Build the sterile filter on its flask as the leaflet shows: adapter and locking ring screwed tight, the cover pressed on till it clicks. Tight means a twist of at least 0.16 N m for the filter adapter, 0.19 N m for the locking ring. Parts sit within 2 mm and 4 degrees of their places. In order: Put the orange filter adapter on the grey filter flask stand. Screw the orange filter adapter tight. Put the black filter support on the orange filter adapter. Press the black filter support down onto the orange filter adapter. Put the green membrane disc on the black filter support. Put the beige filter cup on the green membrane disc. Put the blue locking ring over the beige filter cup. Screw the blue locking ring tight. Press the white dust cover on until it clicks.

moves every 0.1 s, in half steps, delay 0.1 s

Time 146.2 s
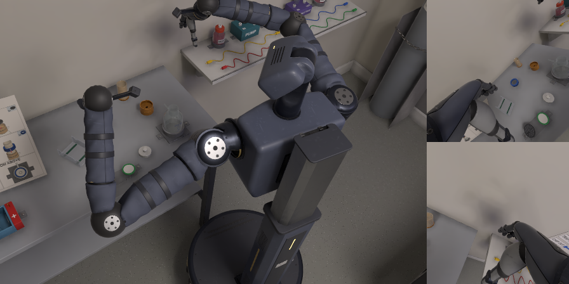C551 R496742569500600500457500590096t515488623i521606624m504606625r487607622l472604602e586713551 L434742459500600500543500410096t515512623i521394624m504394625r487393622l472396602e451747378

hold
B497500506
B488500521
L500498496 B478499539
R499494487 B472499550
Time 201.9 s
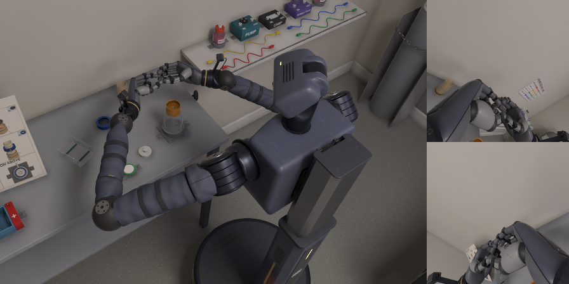C551 R476750518418496444444500583029t515525625i521569626m504571626r488569622l472572609e601791526 L471751515582500558558500418009t515471624i515437625m507457571r490459562l478460557e448759388

Rt500498500 Lm500500502r500500502
Rm500497499 Lm500500502r500500502
Rt500501499 Lm500500502r500500502l500500501
hold
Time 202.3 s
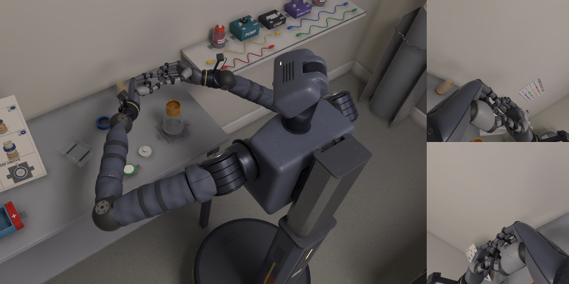C551 R476750519418496444444500583033t515521625i521569626m504570626r488569622l472572609e601790526 L471751515582500557557500418014t515475625i515435625m507457573r490459565l478460558e448759388

Rt501503500m500497499 Lt500501500r500501501
Rt501504500 Ll501501501
Rm500496499 Lt500500501
Rt500504500 Lt500500501
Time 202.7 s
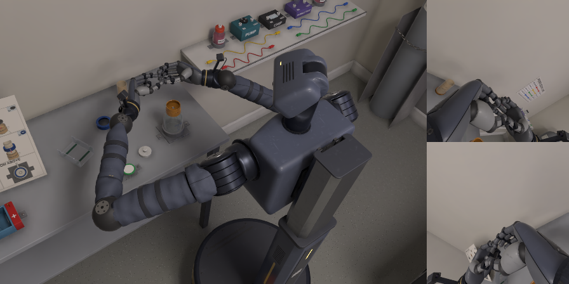C551 R476750519418496444444500583031t515523625i521569626m504570626r488569622l472572609e601790526 L471751515582500557557500418012t515474624i515435625m507457574r490460566l479461560e448759388

Rt500504499
Lt500502500
Rm500496499
hold
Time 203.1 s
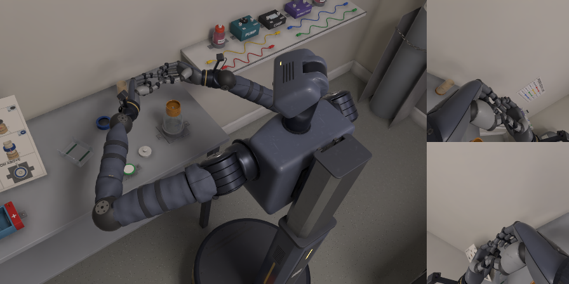C551 R476750519418496444444500583029t515525624i521569626m504569626r488569622l472572609e601790526 L471751515582500557557500418010t515471625i515436625m507457574r490460566l479461560e448759388

hold
Li500497501
hold
R504498500m500497498 L497500497
R511498506m500499499 L491500493
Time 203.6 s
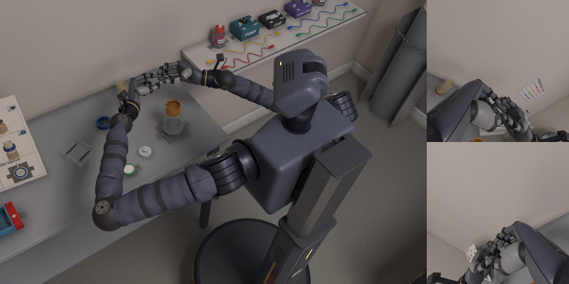C551 R476750519418496444444500583027t515526624i521569626m504567625r488569622l472572609e601790526 L471751515582500558558500418011t515472624i515435626m507457574r490460566l479461560e448759388

R527498519t500500501m500502501 L474498485502504504500t499500500i500501500e509516490
R544498529t500498501 L460498475505510511500t500497500i500502500e514528492
R559496539505500491500m500503501 L456500477512522523500e513540516
R569492543512500482500t500499500 L460500482517534536500e506538547
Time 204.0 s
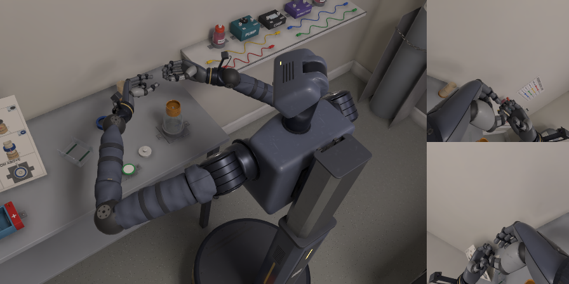C551 R482750522418496444444500583027t515526625i521569626m504567625r488569622l472572609e607789529 L466751512584502555555504416013t515473625i515434626m507457574r490460566l479461560e450762387

R567488542521500472500m500501500 L467500488520542544500i500501499e498524570
R556486536526498463500 L470498491522546547500e491504584
R548484528528498458500 L475498491522548549500e488488591
R544486523529500456500 L477500492522548549500e487474594
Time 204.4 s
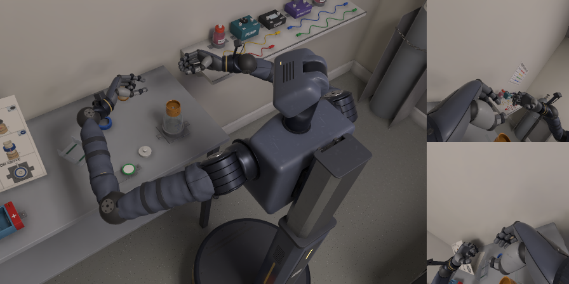C551 R496749531419520445444500583029t515525625i521569626m504569625r488569622l472572609e622772542 L458751508592524531523529407009t515471625i515436625m507457574r490460566l479461560e450767400

R541486522531500455500 L480500493522546549500
R539486521533498454500 L482500494522546549500
R538486519532498452500 L484502493522548547500
R537486517530500453500 L484506493522548547500e495436573
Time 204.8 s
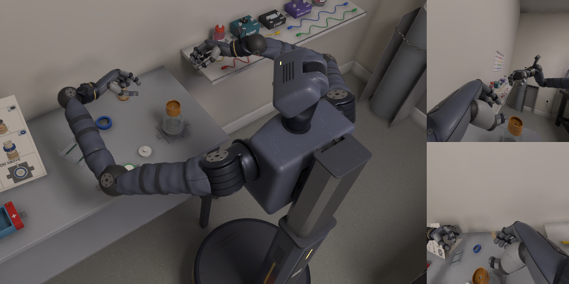C551 R505747536432557454443499582029t515525625i521569626m504569625r488569622l472572609e626753550 L453753505584554506478545414009t515471625i515436625m507457574r490460566l479461560e447760420

R537486515531500455500 L487508495522546549500e498438564
R536488513531498455500 L489510494523546551500
R538488513531498455500 L491514495522546549500
R539488516531500455500 L492518497522546549500e502456525
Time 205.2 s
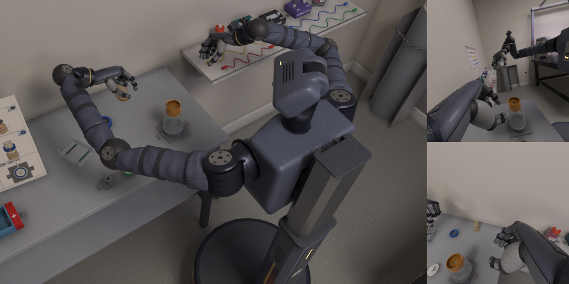C551 R515746540457585470443500582029t515525625i521569626m504569625r488569622l472572609e622738553 L449756504558581492434541437009t515471625i515436625m507457574r490460566l479461560e447748434

R541490516528500458500 L497522499522546549500e494452507
R542492513527500461500 L500524500522544547500e492460497
R541494511521498468500 L503526501519540542500e494472490
R537496511516498476500 L505528502516534534500e493480488
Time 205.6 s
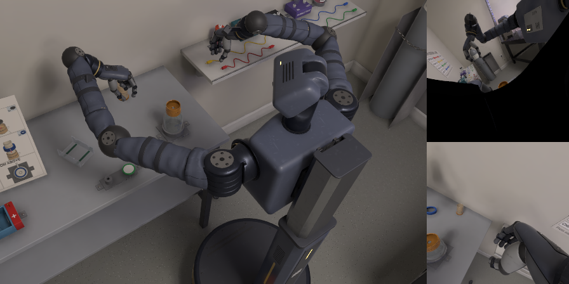C551 R525744545486599491443500582029t515525625i521569626m504569625r488569622l472572609e617726554 L447761503523597493407519470009t515471625i515436625m507457574r490460566l479461560e447739437

R527500508511500485500 L507530501512524525500
R517500504507500491500 L508528503507516517500
R510500503 L506526504504508509500
R503500501 L504520505
